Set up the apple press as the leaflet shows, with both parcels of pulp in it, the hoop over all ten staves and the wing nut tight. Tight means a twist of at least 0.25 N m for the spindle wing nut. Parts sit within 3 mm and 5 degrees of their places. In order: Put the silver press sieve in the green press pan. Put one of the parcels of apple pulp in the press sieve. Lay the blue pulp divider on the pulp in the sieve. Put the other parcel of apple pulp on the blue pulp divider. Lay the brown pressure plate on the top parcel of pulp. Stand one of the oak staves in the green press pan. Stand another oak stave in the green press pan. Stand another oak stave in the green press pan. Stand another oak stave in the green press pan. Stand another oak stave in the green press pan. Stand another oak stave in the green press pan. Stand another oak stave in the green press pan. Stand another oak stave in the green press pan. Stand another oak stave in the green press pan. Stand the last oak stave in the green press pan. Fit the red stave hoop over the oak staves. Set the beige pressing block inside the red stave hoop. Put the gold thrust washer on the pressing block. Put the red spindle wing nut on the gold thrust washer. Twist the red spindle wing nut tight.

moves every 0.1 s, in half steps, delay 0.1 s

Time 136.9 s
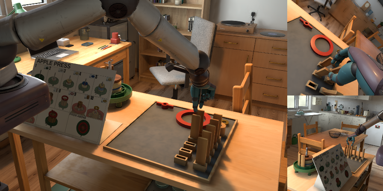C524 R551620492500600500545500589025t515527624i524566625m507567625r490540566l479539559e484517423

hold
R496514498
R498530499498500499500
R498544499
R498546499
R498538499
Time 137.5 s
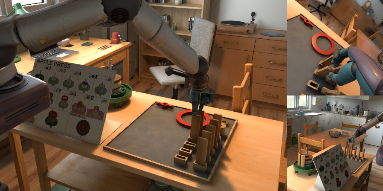C524 R551625492500600500545501589025t515527624i524566625m507567625r490540566l479539559e485519423

R496528498
hold
R496506498
hold
hold
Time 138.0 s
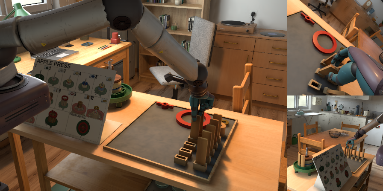C524 R551630492500600499545501589025t515527624i524566625m507567625r490540566l479539559e486523424

Rt500504500i500496500m500495500
hold
Rm500495500
Rt500503500i500496500m500495500
Rt500503500m500495500
Rt500503500i500496500m500495500
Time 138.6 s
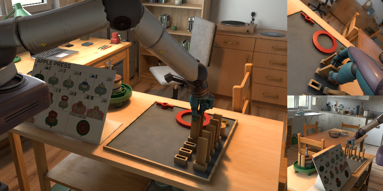C524 R551630492500600499545501589016t515531624i524563625m507561625r490540566l479539559e486524424

Rt500503500i500496500m500495500
Rt500503500i500496500m500495500
Rt500499500i500496500m499499499
Ri500496500m499500499
R498488499i500495500
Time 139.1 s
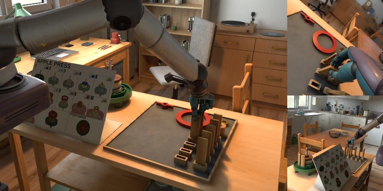C524 R551630492500600499545501589008t515533625i524556625m507555626r490540566l479539559e486524424

R498470499t500504500i499500500m500498500
R498446499r500500499l500500499
R496426498t500504499r500500498
R488416504
R471418512l500500499
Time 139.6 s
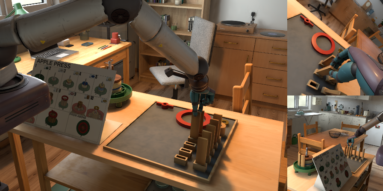C524 R551624492500600499545501589008t515533625i523556626m506555626r490540565l479539559e485519423

R446430527
R421444541
R402456550
R391462555
R389464554
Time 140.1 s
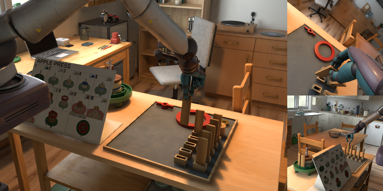C524 R540610498500600499545500589008t515533624i523556626m506555626r491540564l478539558e478504426

R391464555
R402468549
R419474538
R443482524
R467490512
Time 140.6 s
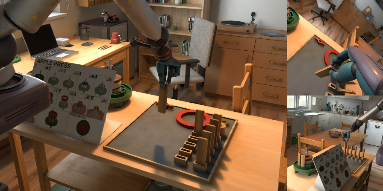C524 R520604508500600499545500589008t515533624i523556626m506555626r491540564l478539558e469491433

hold
hold
hold
R486492514501504498500
R470484531501508498500
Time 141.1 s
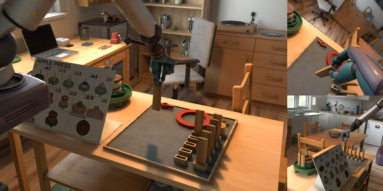C524 R515602510500600499545501589008t515533624i523556626m506555626r491540564l478539558e467489435

R445474555501514498500
R427468572501518498500
R416464584501522498500
R412464587501522498500
R412464587502522496500
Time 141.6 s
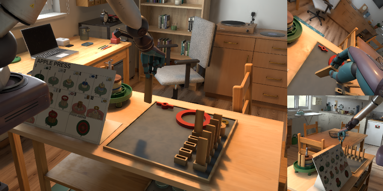C524 R507599520501600500552500585008t515533624i523556626m506555626r491540564l478539558e456481449

R416464584502522496500
R417466583502522496500e363482608
R417468583501522498500e360494598
R415468586501522498500e358506589
R413470592502522496500e353516585
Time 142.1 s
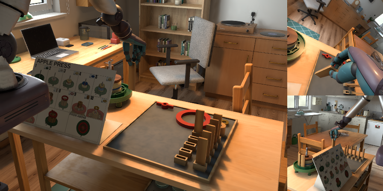C524 R488592539502600500566498575008t515533624i523556626m506555626r491540564l478539558e430475472

R409470595502524496500e349528579
R406472598502524496500e349540572
R403474599502524496500e355550564
R403480599500524496500e366560558
R403484599500524496500
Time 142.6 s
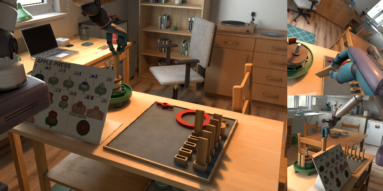C524 R469586559504600500578497563008t515533624i523556626m506555626r491540564l478539558e400481487

R403488599500526496500
R407490596502524496500
R412496587501522498500
R428504570501518498500
R453514546501512498500
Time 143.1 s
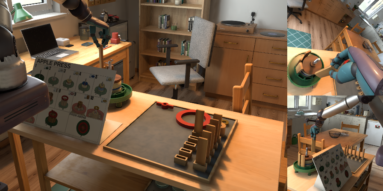C524 R451584577506600499587495549008t515533624i523556626m506555626r491540564l478539558e379495497

R476518522
hold
hold
hold
hold
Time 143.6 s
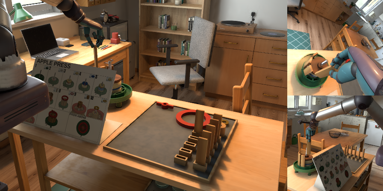C524 R444587585507600499590494543008t515533624i523556626m506555626r491540564l478539558e375502500

hold
hold
R504498495
hold
hold
hold
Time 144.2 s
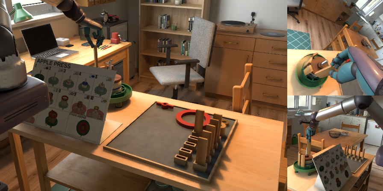C524 R444587585507600499590494543008t515533624i523556626m506555626r491540564l478539558e375502500

R505508498
R507522499499496502500
R505550498
R503572497
R502592496
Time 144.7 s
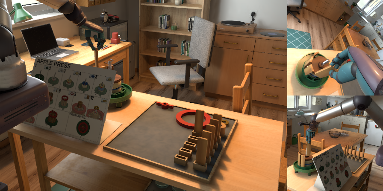C524 R444592585507600499589494545008t515533624i523556626m506555626r491540564l478539558e376503501

R501600498
R502590496
R502574496
R502558496
R502550496
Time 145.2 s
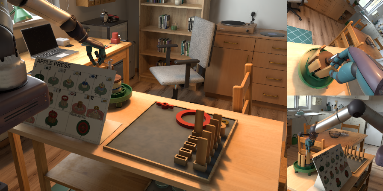C524 R444610585507600499589495545008t515533624i523556626m506555626r491540564l478539558e375513507

R501544498
R501542498
R501536498
R502530496
R502518496
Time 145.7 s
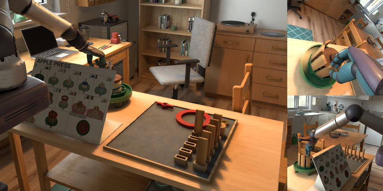C524 R444619585507600499589495545008t515533624i523556626m506555626r491540564l478539558e375520510

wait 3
Rt500501500
Rm500499500
Rt500499500i500501500m500501500
Rt500497500i500504500m500504500
Rt500495500i500506500m500506500
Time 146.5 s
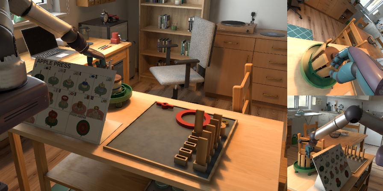C524 R445621585507600499589495545008t515532624i523556626m506555626r491540564l478539558e375522510

Rt500493500i500509500m500511500r500500501l500500501
R501498498t500497500
Rm500505500r500500502
Rl501500501
hold
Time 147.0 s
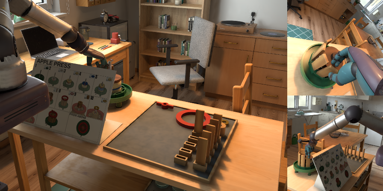C524 R444621585507600499589495545024t515527624i523566626m506566626r491540566l478539559e375522510

R501494498
R501476498
R502452494
R517424485500498500500
R536408471500494500500
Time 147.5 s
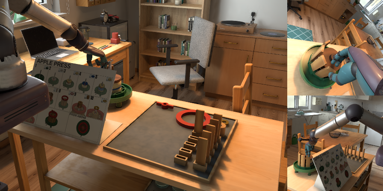C524 R445617585507600499589495545024t515527624i523566626m506566626r491540566l479539559e375520510

R564410450500490500500
R586426433499486502500
R599444422501484503500
R608458417501482503500
R610466415501482503500
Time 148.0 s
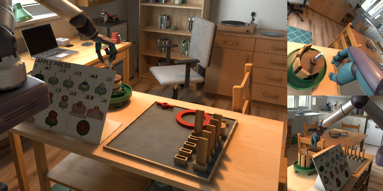C524 R457602576506600499586495551024t515527624i523566626m506566626r491540566l479539559e385502504

R611472414499482502500
R612476412499482502500
R614482413499482502500
R614488413501482503500
R614494413501482503500
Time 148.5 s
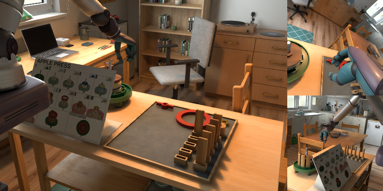C524 R480597559505600500579497562024t515527624i523566626m506566626r491540566l479539559e410487494

R614498413501482503500
R614504413499482502500
R614510413499482502500
R614516413501482503500
R614522413502482501500
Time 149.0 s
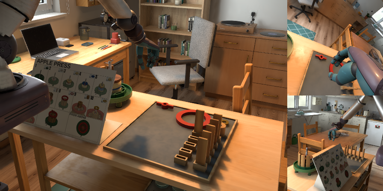C524 R506598540503600499569499573024t515527624i523566626m506566626r491540566l479539559e442483475

R614528413502482501500
R611532414502482501500
R610538415501482503500
R608542415501484503500
R608544417501484503500
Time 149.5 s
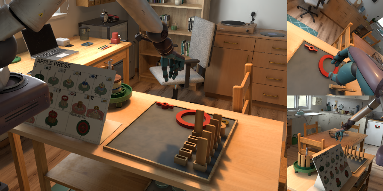C524 R529605523502600500558499581024t515527624i523566626m506566626r491540566l479539559e468494450

R606544416501484503500
R603546417501484503500
R595548422500484500500
R583548435500486500500
R555542456500490500500
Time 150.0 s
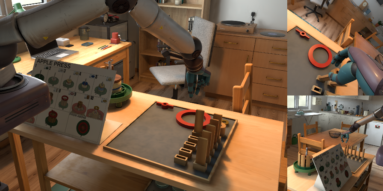C524 R549613508500600500549500587024t515527624i523566626m506566626r491540566l479539559e484515430

R530536474
R511522489
R502510494
hold
hold
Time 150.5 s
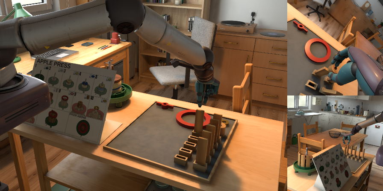C524 R557620502500600500545500589024t515527624i523566626m506566626r491540566l479539559e487526427

hold
hold
R496498500
R493498501
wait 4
R498514499500498500500
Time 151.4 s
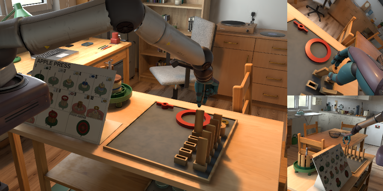C524 R556620502500600500546500589024t515527624i523566626m506566626r491540566l479539559e487526427

R498530499
R498544499
R498544499
R498538499
R498528499
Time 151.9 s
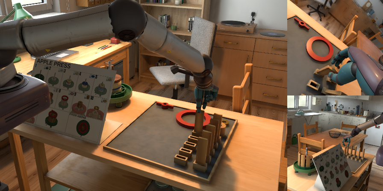C524 R556627502500600500545500589024t515527624i523566626m506566626r491540566l479539559e488530427

hold
hold
hold
Rt500505500i500494500m500494500
hold
Rt500505500i500494500m500494500
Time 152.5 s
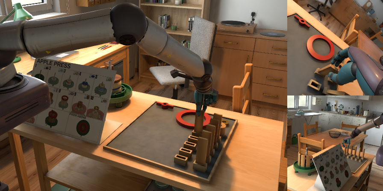C524 R557630502500600500545500589022t515528624i523565626m506565626r491540566l479539559e489533428

Rt500504500i500494500m500494500
Rt500504500i500494500m500494500
R496498498t500504500i500494499m500494499
Rt499500500i500493499m500493499
Rt500502499i500498499m500499499r499500499
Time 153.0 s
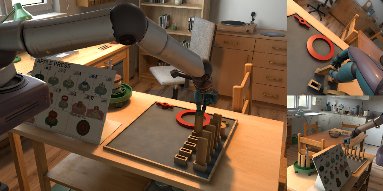C524 R556630502500600500545500589008t515533625i524556626m506556626r491540566l479539559e489533428

R498496499t500503499l500500499
R498480499r500500498
R498458499
R498434499
R494420500
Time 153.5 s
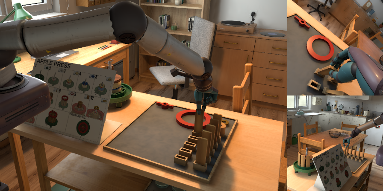C524 R556628502500600500545500589008t515533625i524555625m506556626r490540565l479539558e489531428

R479418509
R460422518
R433436533
R410450545e469422511
R394460554
